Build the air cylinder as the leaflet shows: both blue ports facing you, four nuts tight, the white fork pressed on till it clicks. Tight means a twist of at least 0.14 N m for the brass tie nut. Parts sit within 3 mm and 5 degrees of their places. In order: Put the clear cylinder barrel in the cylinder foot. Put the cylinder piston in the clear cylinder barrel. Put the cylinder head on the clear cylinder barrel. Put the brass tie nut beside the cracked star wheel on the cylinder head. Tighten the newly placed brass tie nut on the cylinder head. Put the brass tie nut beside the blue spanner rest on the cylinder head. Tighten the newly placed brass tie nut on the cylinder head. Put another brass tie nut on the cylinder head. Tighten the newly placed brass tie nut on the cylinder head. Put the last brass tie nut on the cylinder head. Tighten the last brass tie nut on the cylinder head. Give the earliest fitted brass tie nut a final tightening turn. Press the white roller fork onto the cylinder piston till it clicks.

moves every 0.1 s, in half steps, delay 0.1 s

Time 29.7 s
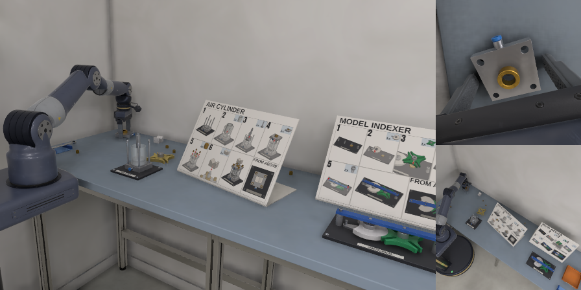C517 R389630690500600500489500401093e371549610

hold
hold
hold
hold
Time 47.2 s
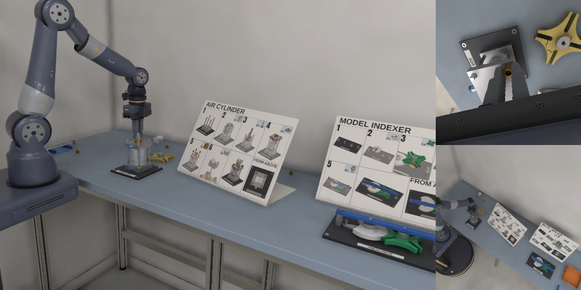C517 R427602586500600500557500582012e374493543

R498500498500608500500
R500500500498610502500
R500500500500608502500
R500500500500608500500
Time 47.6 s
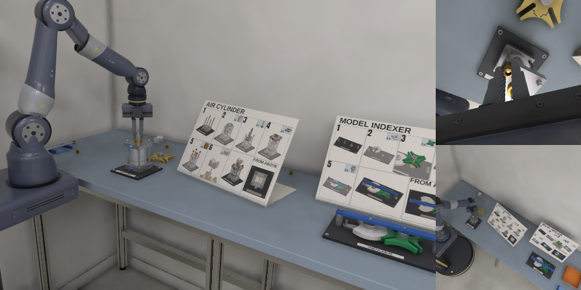C517 R427602586500600500597500523012e374493543

R500500500500610500500
R500500500500602500510
R500500500500562500508
hold
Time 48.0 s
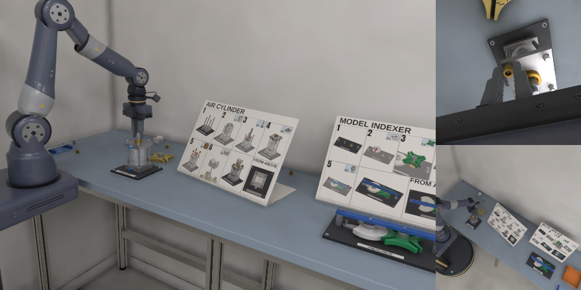C517 R427602586500600500584500445017e374493543

hold
hold
hold
R500498498500454500500
R500498498500408500500
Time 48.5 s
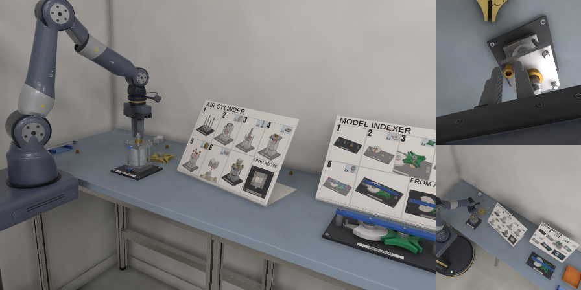C517 R427602586500600500579500438020e374493543

R500500500500392500500
R500500500500392500500
R500500500500390500500
R500498498502390500500
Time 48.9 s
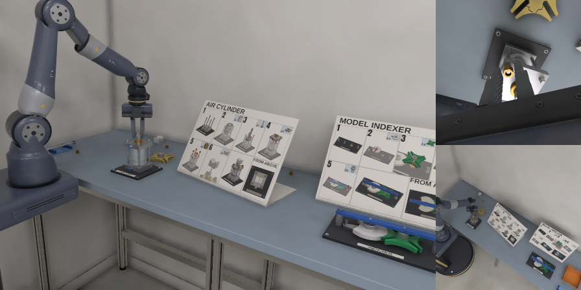C517 R427602586500600500598500520020e374493543

R500498498502392500500
R500500498500390500500
R500500500500392500500
R500500500500392500500
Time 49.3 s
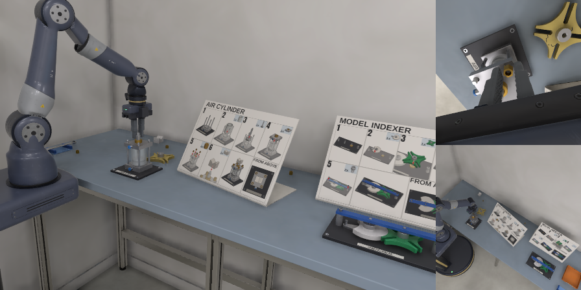C517 R427602586500600500551500586020e374493543

R500500498500392500500
R500500498500392500500
R500500500500394500500
R498498500500392500500
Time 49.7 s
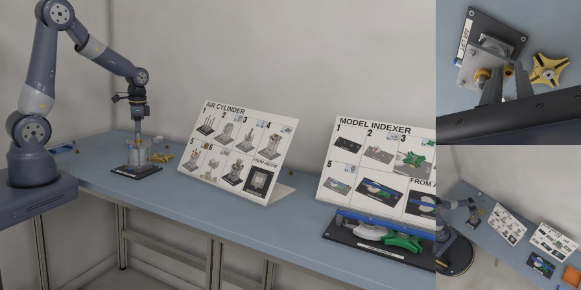C517 R427602586500600500472500596020e374493543

R498498500500388502500
R500500498500390502500
R502500498502392500500
R500500498502390500500
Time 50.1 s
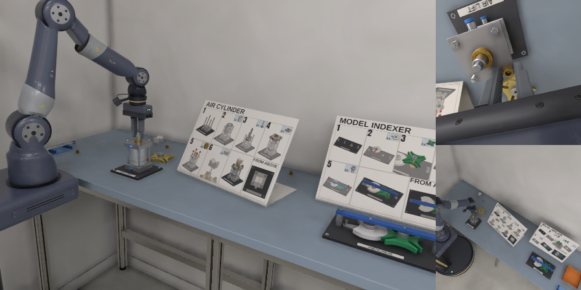C517 R427602586500600500415500553020e374493544

R498500498500390500500
R500500500500392500500
R500498500500390500500
R500498500502390500500
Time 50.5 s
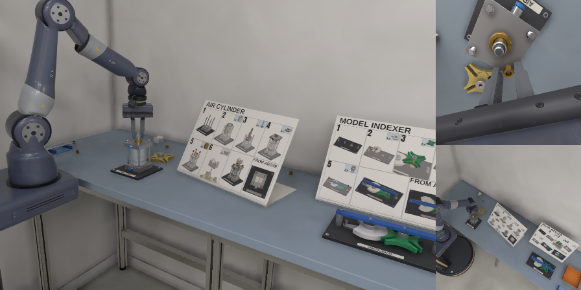C517 R427602586500600500404500473020e374493544

R500500498502392500500
R500500498500392500500
R500500500500392500500
R500500500502400500480
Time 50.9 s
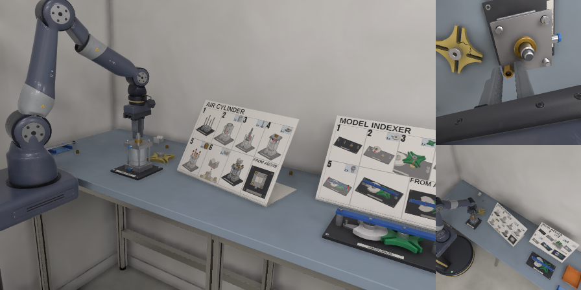C517 R427602586500600500465499406020e374493544

R500498498502434500500
R500498498500476500500
hold
hold
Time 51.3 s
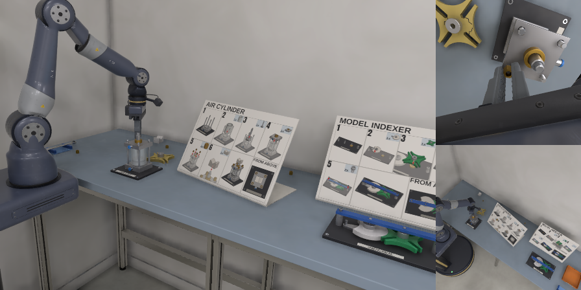C517 R427602586499600500504500400012e374493544

R500498500500548498500
R500498500500594498500
R500498500500606500500
R500498500500608500500
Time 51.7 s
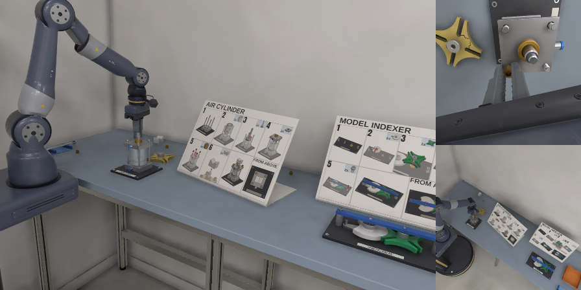C517 R427602586500600500460500408012e374493543

R500498500500608500500
R500498500498610500500
R500498500498608500500
R500498500500608500500
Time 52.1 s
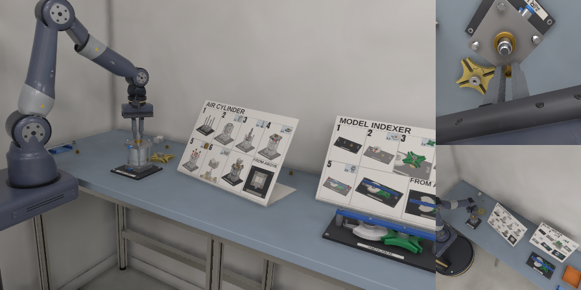C517 R427602586500600500405500468012e374493543

R500498500500608500500
R500498500500608500500
R500498500500612500500
R500498500500608500500
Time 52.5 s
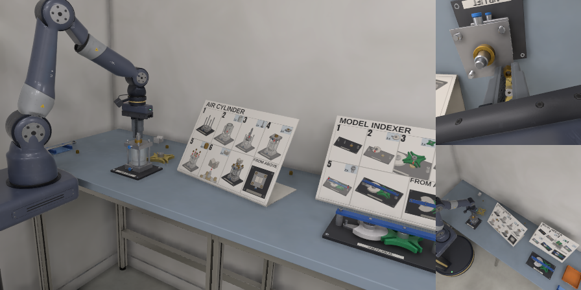C517 R427602586500600500412500548012e374493543

R502498500500610500500
R502498500500610500500
R502498500500608500500
R502498500500608500500
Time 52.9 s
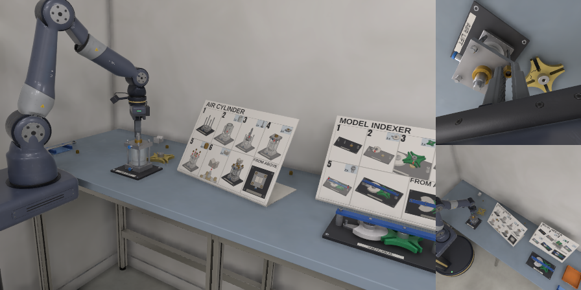C517 R427602586500600500477500597012e374493543

R502498500498610500500
R502498500498608500500
R502498498500608500500
R502498498500608500500
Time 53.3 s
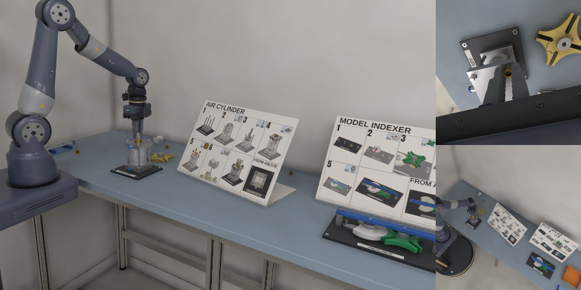C517 R427602586499600500557500582012e374493544

R502498498498608500500
R500498498498610500500
R500498498498608500500
R500498498498608500500
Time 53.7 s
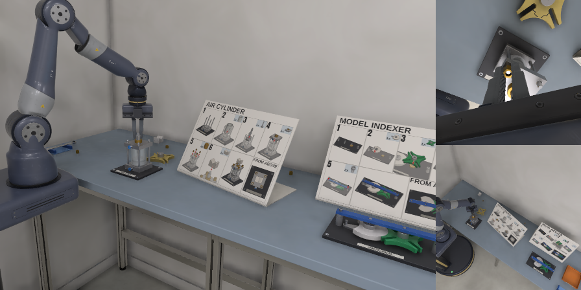C517 R427602586500600500597500524012e374493544

R500498498498610500500
R500498498498600500510
R500498498500562500508
R500500500500522500500
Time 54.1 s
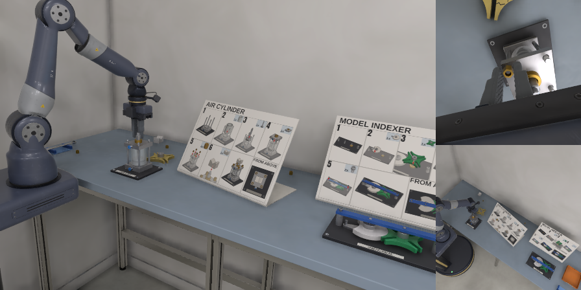C517 R427602586500600500581500442022e374493543

hold
hold
hold
hold
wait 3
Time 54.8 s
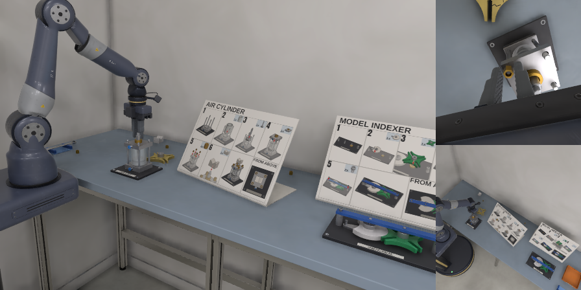C517 R427602586500600500579500438020e374493544

R498500500500454500500
R498500500500408500500
R500500498500394500500
R500500498500390500500
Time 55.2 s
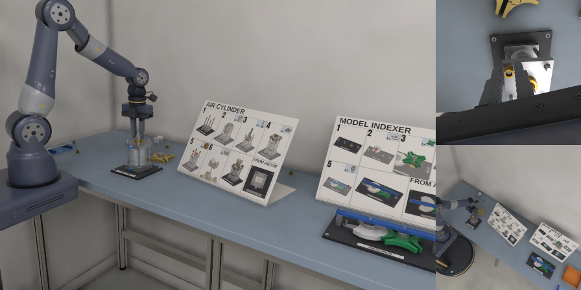C517 R427602586500600500598500479020e374493544

R500498500502392500500
R500498500502390500500
R500500498500390500500
R500500498500390500500
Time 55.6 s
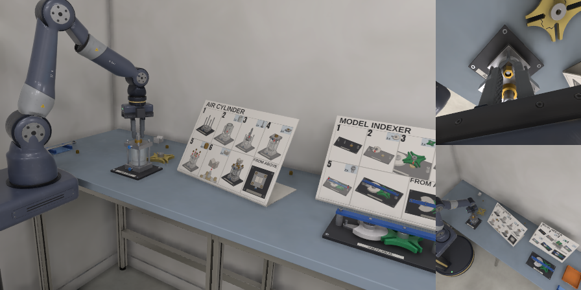C517 R427602586500600500581500558020e374493544

R500500500500392500500
R500498500500392500500
R500498498500392500500
R500500498502392500500
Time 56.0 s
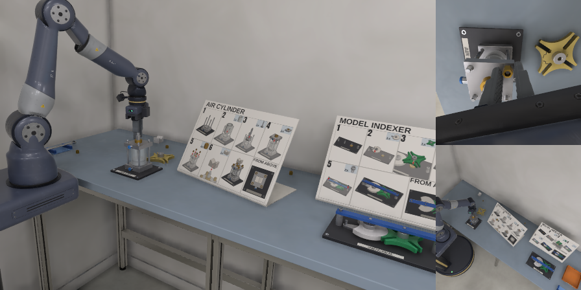C517 R427602586500600500511500599020e374493544

R500500498502390502500
R500500500500390500500
R500500500500392500500
R498498498500392500500
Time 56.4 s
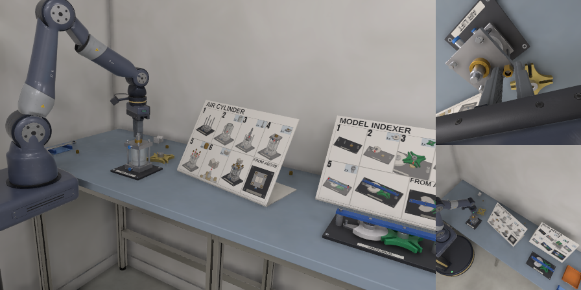C517 R427602586500600500435500576020e374493544

R500498498500388500500
R500500500500390500500
R500500500500392500500
R500500498502390500500
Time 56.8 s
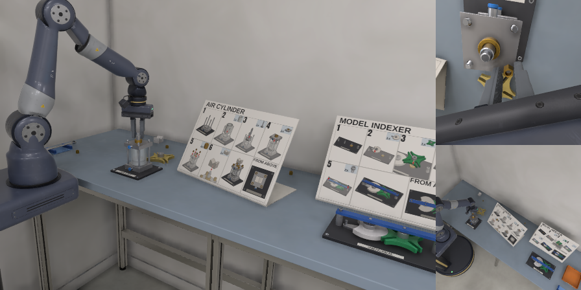C517 R427602586500600500400500502020e374494544

R498500498502390500500
R500498500500390500500
R500498500500390500500
R500500498500390500500
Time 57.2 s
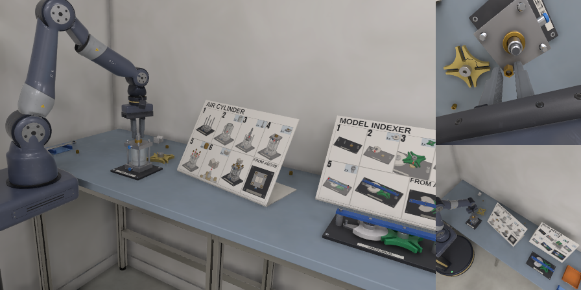C517 R427602586500600500432500427020e374493544

R500500498502392500500
R500500500502400500480
R500500500500438500500
R498498498500476500500
